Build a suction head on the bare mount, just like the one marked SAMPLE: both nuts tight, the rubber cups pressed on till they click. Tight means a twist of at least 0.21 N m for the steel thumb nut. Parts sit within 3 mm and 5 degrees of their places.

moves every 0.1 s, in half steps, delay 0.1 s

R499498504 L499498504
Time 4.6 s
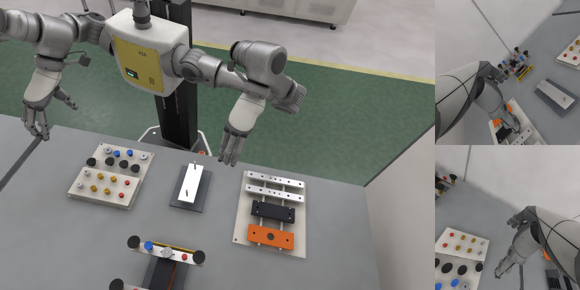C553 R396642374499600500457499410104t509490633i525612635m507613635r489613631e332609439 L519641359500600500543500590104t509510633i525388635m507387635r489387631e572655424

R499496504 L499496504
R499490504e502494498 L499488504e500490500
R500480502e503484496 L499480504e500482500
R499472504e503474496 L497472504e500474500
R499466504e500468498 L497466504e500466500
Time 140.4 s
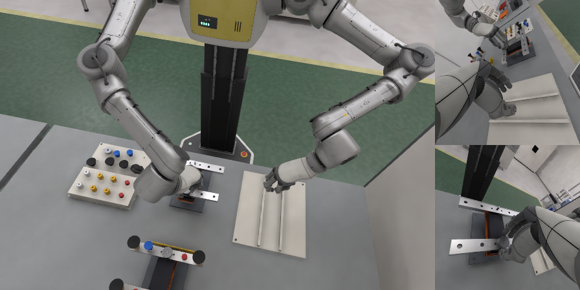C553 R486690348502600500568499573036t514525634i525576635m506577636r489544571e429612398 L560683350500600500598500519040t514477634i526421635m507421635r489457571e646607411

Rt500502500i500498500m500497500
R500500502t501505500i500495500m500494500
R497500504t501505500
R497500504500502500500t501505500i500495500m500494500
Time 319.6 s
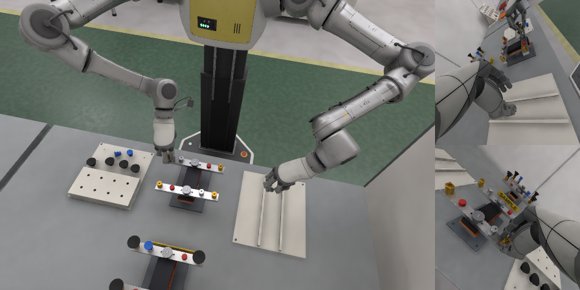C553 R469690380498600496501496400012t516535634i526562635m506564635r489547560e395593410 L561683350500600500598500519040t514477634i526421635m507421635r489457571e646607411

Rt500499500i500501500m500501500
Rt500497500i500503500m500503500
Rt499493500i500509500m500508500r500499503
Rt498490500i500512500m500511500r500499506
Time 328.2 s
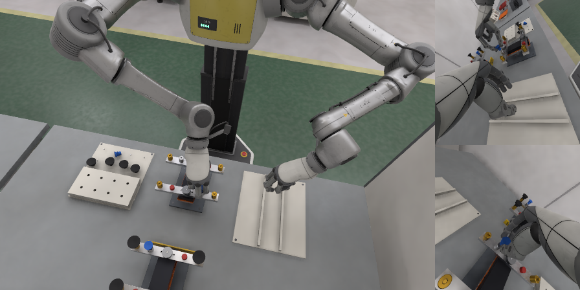C553 R498681345499600499501499400013t516534634i526563636m507564635r489547560e424585394 L561683350500600500598500519040t514477634i526421635m507421635r489457571e646607411

R497498504t500519494
Rt500519494
Rt500519494
Rt500520494
Rt500520494
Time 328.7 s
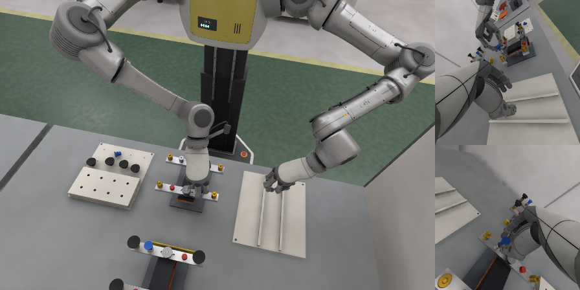C553 R498681346499600499501499400013t516534634i526563636m507564635r489547560e424585394 L561683350500600500598500519040t514477634i526421635m507421635r489457571e646607411

Rt500519494
R495498503499500496500t500519493
R495500503497500491500t500519493
R495502503496500489500t500519493m500494497
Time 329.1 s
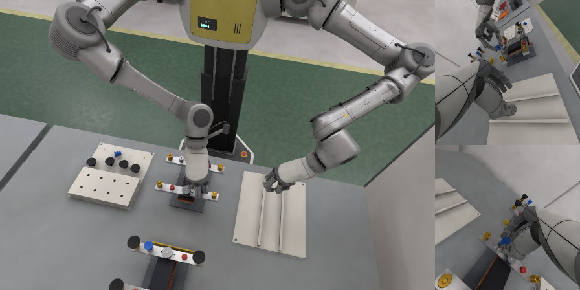C553 R498681346502600499501499400013t516534634i526563636m507564635r489547560e422586395 L561683350500600500598500519040t514477634i526421635m507421635r489457571e646607411

R497500504498500489500t500519494
R497498504t500519494
R497500504498500498500t500519494
Rt500519494i497486494m500494498
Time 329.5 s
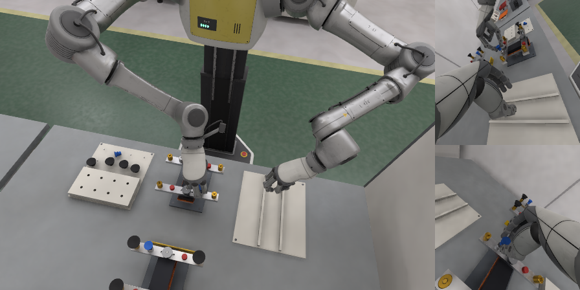C553 R498681346507600497501497400013t516534634i526563636m507564634r489547560e419588396 L560683350500600500598500518040t514477634i526421635m507421635r489457571e646607411

R500498502t500519494
Rt500519494
Rt500519494
Rt500520494
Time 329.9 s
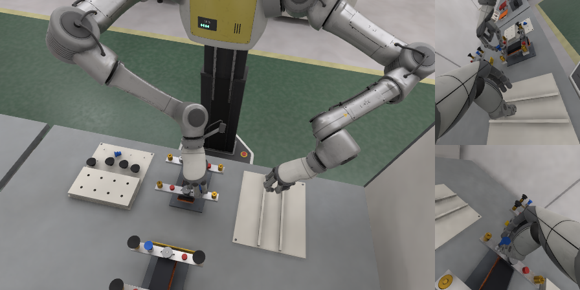C553 R498682346507600497501497400013t516534634i526563635m507563635r489547560e419588396 L561683350500600500598500519040t514477634i526421635m507421635r489457571e646607411

Rt500520494
R500500502t500520494
R500504502t500519494
R499506504502500500500t500519494
R498506502t500519494
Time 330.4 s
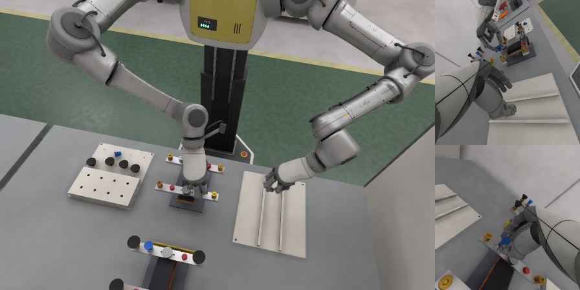C553 R498682345507600497501497400013t516534634i526563635m507564635r489547560e419589396 L561683350500600500598500518040t514477634i526421635m507421635r489457571e646607411

Rt499519494
Rt499519494
R499498504t499519494
Rt499519494
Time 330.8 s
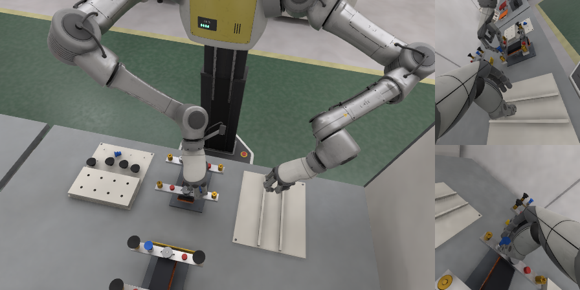C553 R498683345507600498501498400013t516534634i526563635m507564635r489547560e419589396 L561683350500600500598500519040t514477634i526421635m507421635r489457571e646607411

Rt499519494
R500502502t500526490i497483493m500491496
R500506502500500502500t501527490i497482493m500490496
R499508504t501527490
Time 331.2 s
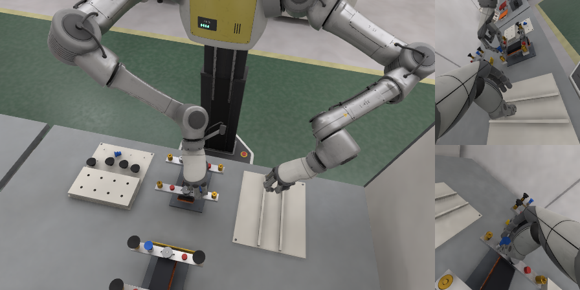C553 R498684345507600498501498400013t516534634i526563635m507564635r489547560e419590396 L561683350500600500598500519040t514477634i526421635m507421635r489457571e646607411

R499504504t500527490m499490496
R497500504t501527490
R498492502t501527490e507488497
R500488502t501527489e509486495
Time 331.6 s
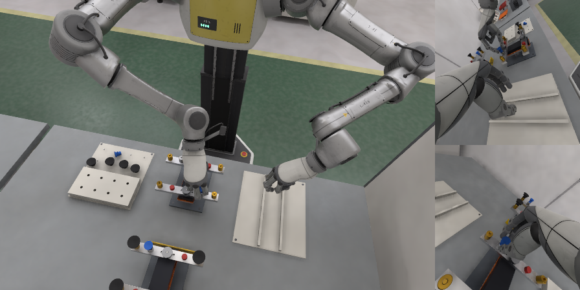C553 R498684346506600498501498400012t516534634i528562635m506563635r489547560e420590396 L561683350500600500598500518040t514477634i526421635m507421635r489457571e646607411

Rt501527489e500494500
Rt501527489i494482492
Rt501526490
Rt501526490
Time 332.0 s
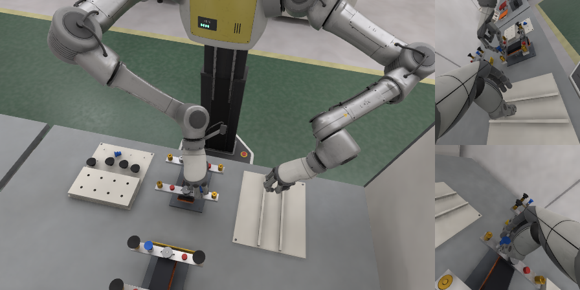C553 R498683345506600498501498400012t516535634i527562636m506563635r489547560e420588395 L561683350500600500598500519040t514477634i526421635m507421635r489457571e646607411

Rt501527490
Rt501527490m500491496
R497500504t501527490
R497506504t501527490
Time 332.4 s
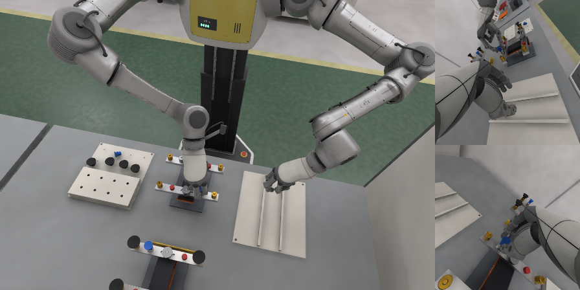C553 R498683346506600498501498400012t516534634i526563636m506563635r489547560e420588395 L561683350500600500598500519040t514477634i526421635m507421635r489457571e646607411

R498508502t500527490
R500502502498500500500t500527490
Rt500527490
Rt500527490
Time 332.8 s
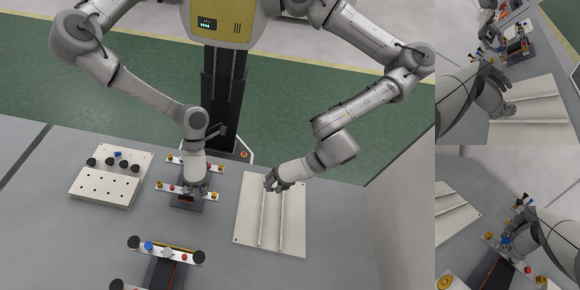C553 R498684345506600497501497400012t516534634i525563636m506563635r489547560e420590395 L561683350500600500598500518040t514477634i526421635m507421635r489457571e646607411

Rt500527490
Rt500514496i498490496m500495498
Rt500501500i500499500m500499500
Rt500499500i500501500m500501500
hold
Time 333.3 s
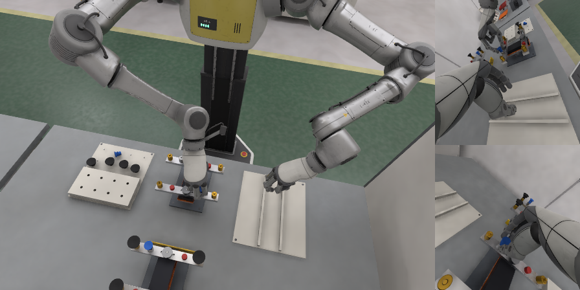C553 R498684345506600497501497400015t516533634i526564636m506563635r489547560e420590396 L561683350500600500598500518040t514477634i526421635m507421635r489457571e646607411

Ri499501500m500501500
Rt500500499m500502500
Rt499496500i500505500m500506500
Rt499492500i500512499m501511500r500498505
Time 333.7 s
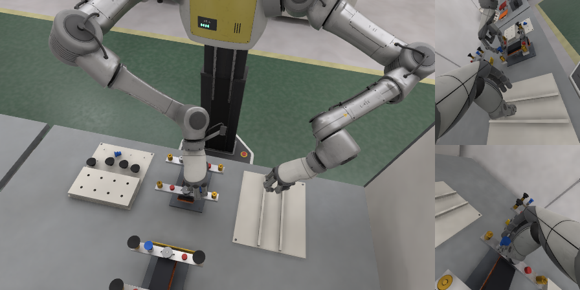C553 R498684345506600497501497400018t515532634i525566636m506566635r489547560e420590396 L561683350500600500598500519040t514477634i526421635m507421635r489457571e646607411

Rt498490500i500513499m501512500r501497507
Rt499493500r501497507
Rt500498500i500503500r500499506
Rr500500504
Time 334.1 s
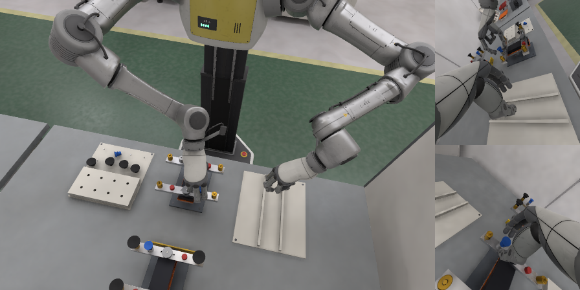C553 R498684345506600497501497400041t514522634i525579635m507579635r489543569e420590396 L561683350500600500598500519040t514477634i526421635m507421635r489457571e646607411

R495482503
R491452505
R469444517500502500500e474452508 Le497502495
R437468536502506502500e450464520
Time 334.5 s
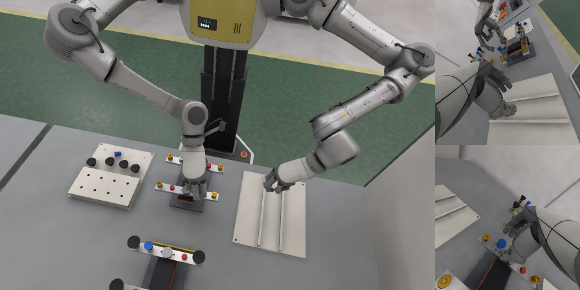C553 R497678346506600497501497400040t514523634i525579635m507579635r489544571e419586396 L561683350500600500598500518040t514477634i526421635m507421635r489457571e646607411

R413496546502508502500e432488531
R403516549502508502500e425508538
R401528548504506503500e426510540
R405530547502508502500e434512542
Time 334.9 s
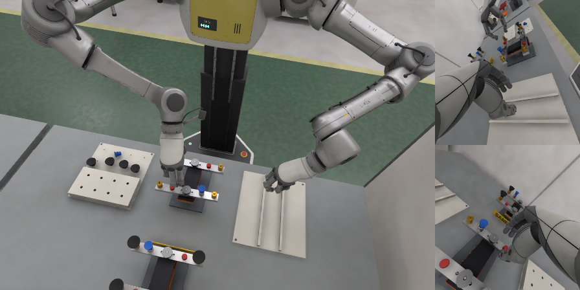C553 R478678355504600497495497400040t514523634i525579635m507579635r489544571e404582403 L560682350500600500598500519040t514477634i526421635m507421635r489457571e646606411

R407530547502508502500e435514548
R407530549502508502500e437514550
R405530549502508502500
R405530547502508502500
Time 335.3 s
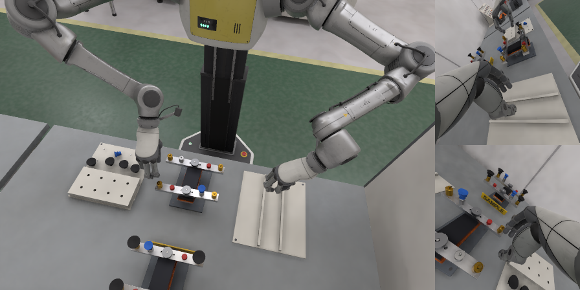C553 R458685365503600498489498401040t514523634i525579635m507579635r489544571e389585414 L561683350500600500598500519040t514477634i526421635m507421635r489457571e646606411

R405530547502508502500e445508560
R405532547502508502500e452504559
R405530547502508502500
R407532547502506502500
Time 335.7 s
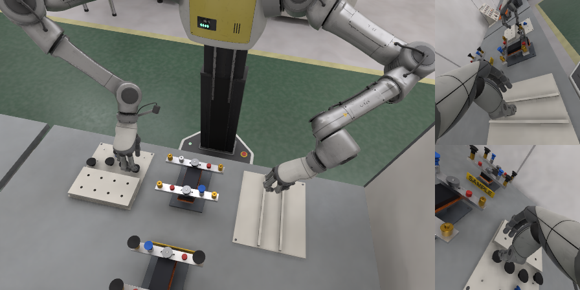C553 R437691375501600499483499401040t514523634i525579635m507579635r489544571e376587428 L560683350500600500598500518040t514477634i526421635m507421635r489457571e646606411

R427538538502506502500e469516550
R458546523e491526519
R484540510e502526500
R497520504
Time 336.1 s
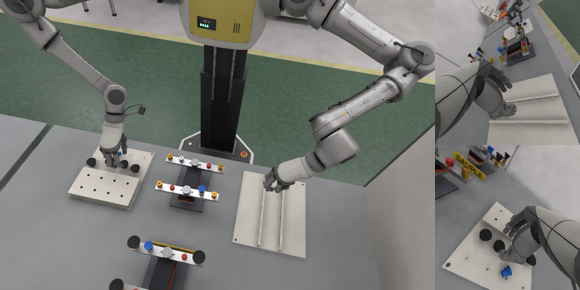C553 R423701382500600500480500402040t514523634i525579635m507579635r489544571e369591439 L560682350500600500598500519040t514477634i526421635m507421635r489457571e646607411

hold
hold
hold
hold
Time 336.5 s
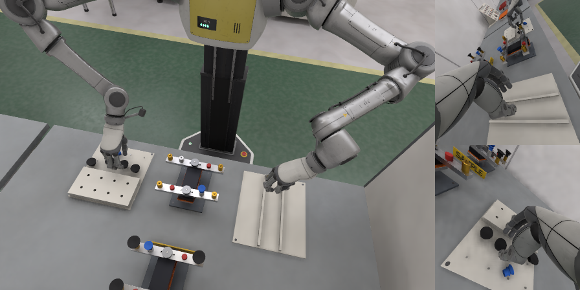C553 R423702382499600500480500402040t514523634i525579635m507579635r489544571e370593439 L560683350500600500598500518040t514477634i526421635m507421635r489457571e646606411

hold
R500498500
R502498500
hold
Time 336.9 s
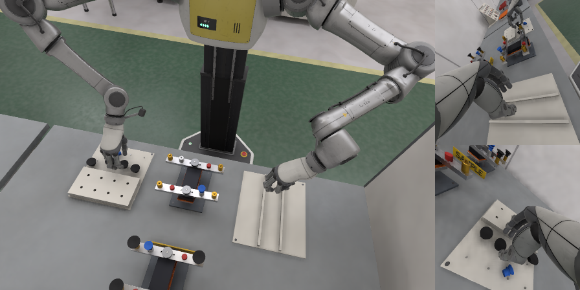C553 R423702382499600500480500402040t514523634i525579635m507579635r489544571e370593438 L560683350500600500598500518040t514477634i526421635m507421635r489457571e646606411

R500500502
hold
R500502502
R500514502
R500526502
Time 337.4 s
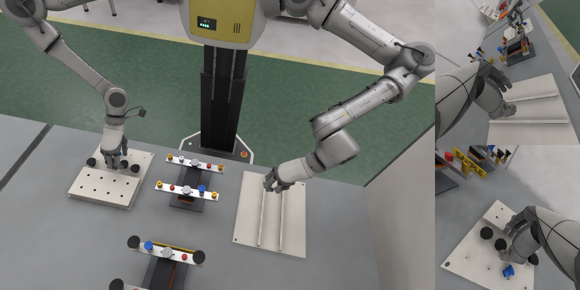C553 R423702382499600500480500402040t514523634i525579635m507579635r489544571e370593438 L560683350500600500598500519040t514477634i526421635m507421635r489457571e646606411

R500526502
R498518502
R500512502
R500506502
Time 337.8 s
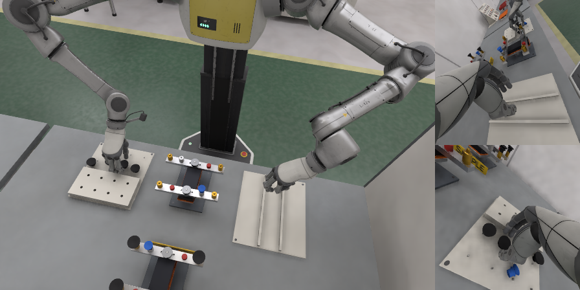C553 R423708382499600500480500402040t514523634i525579635m507579635r489544571e371598438 L560683350500600500598500519040t514477634i526421635m507421635r489457571e646606411

hold
hold
R500500502
hold
hold
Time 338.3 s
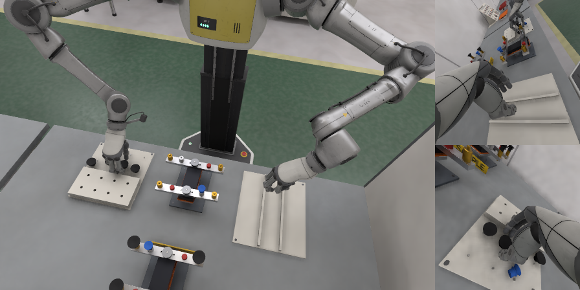C553 R423709382499600500480500402040t514523634i525579635m507579635r489544571e371599438 L560683350500600500598500519040t514477634i526421635m507421635r489457571e646606411

hold
Rt501503500i500497500m500497500
Rt501505500i500496500m500496500
Ri500496500m500496500
Rt501504500i500496500m500496500
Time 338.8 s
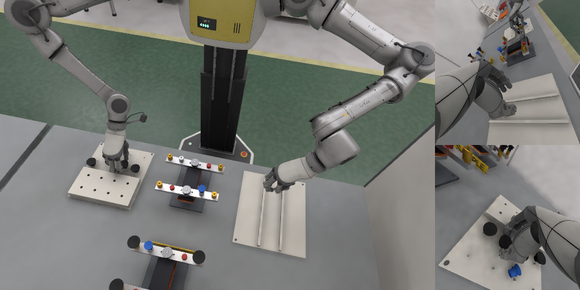C553 R423709382499600500480500402033t515526634i525575635m507576635r489544571e371599438 L560683350500600500598500519040t514477634i526421635m507421635r489457571e646606411

Rt500503500i500496500m500496500
Rt500499500i500495500m500495500
Rt500504499i500498499m500498499
Rt501516496i499495498m500495498r500500498
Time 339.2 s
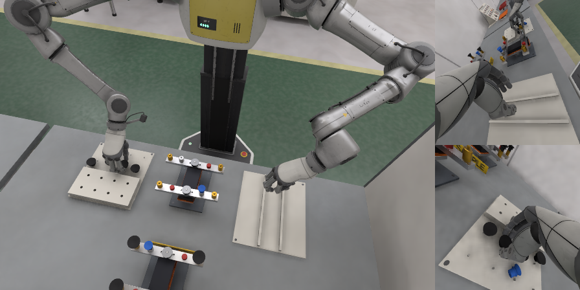C553 R423709382499600500480500402029t515526634i525571636m507572635r489544571e371599438 L560683350500600500598500519040t514477634i526421635m507421635r489457571e646606411

R500498502t503528492i499491497m500491496r500500497
R500496502t503528491i499488497m499489496r500500497
R504478499t502526491i498486496m499487495r500500497e501482492
R515450494t502526491r500500497e502464488
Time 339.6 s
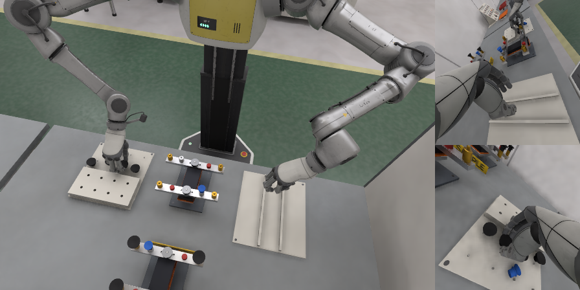C553 R423708382499600500480500402025t515531634i526572635m506572635r489544568e371598438 L560683350500600500598500519040t514477634i526421635m507421635r489457571e646606411

R539438484500498500500t502525491r500500497e510462475
R570448471500494500500t502526491m500487495r500501497e531474448
R589458462500492500500t502526491r500501497e548484429
R596460457500494502500t502525491r500501497e557490424
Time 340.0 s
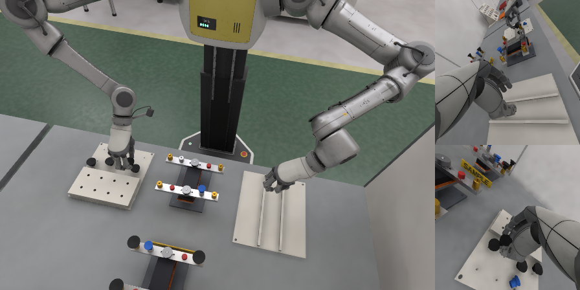C553 R434697377500600499483499401025t515531634i525572635m506572635r489544564e373592432 L560682350500600500598500519040t514477634i526421635m507421635r489457571e646606411

R594462457500494502500t502525491e561488427
R592462457500494500500t502525491r500501498e564486432
R592462459500492500500t502525491e565482436
R593462463500492500500t502525491r500501499e571482437
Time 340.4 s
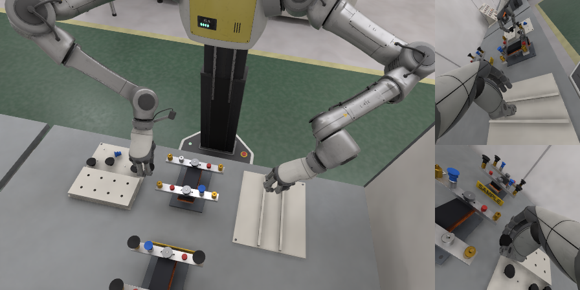C553 R455689367499600500487500401025t515531634i525572635m506572635r489545561e386589417 L561683350500600500598500518040t514477634i526421635m507421635r489457571e646606410

R593462463500494500500t501525491e570482445
R591460463498494500500t501525491e574478447
R591460463498494500500t501525491e574478456
R591460463500494500500t501525491e572482457
